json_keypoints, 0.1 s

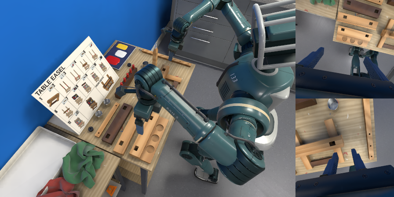R 441 -142 143, 10 0 -99, 0 -100 0, 37. L 375 374 318, 0 0 -100, 0 -100 0, 110. Base. Camera 248 690 921, 21 -53 -82, -92 -39 1
{"right": {"points": [429.0, -142.4, 262.6, 441.3, -113.8, 143.3, 441.0, -170.5, 143.1]}, "left": {"points": [374.8, 373.5, 438.2, 375.0, 308.5, 318.2, 374.8, 438.5, 318.2]}, "base": [0.0, 0.0, 0.000]}

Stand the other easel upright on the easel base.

{"right": {"points": [448.3, -163.6, 263.1, 442.3, -134.8, 143.3, 442.0, -191.5, 143.1]}, "left": {"points": [374.8, 373.5, 438.4, 374.9, 308.5, 318.4, 374.7, 438.5, 318.4]}, "base": [-0.1, 0.0, 0.000]}
